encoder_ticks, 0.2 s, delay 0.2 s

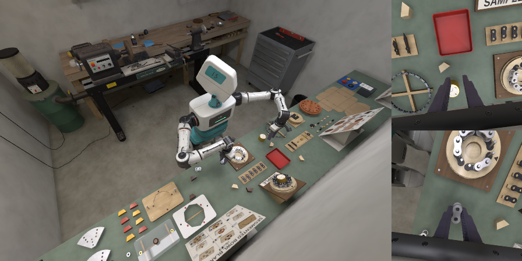R joints 96 37 -87 119 98 -94 -18, 367 -118 958, 0 0 -100, 98 18 0, 23. L joints 101 63 -85 107 99 -102 46, 423 314 1006, -1 0 -100, 1 -100 0, 32. Torso joints 343. Base. Camera 757 -598 2095, -52 32 -79, 54 84 -1
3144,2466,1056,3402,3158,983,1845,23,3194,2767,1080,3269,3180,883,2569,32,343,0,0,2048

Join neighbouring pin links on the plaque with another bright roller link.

3152,2320,1057,3293,3162,986,1862,18,3195,2767,1081,3268,3181,882,2569,32,342,0,0,2048
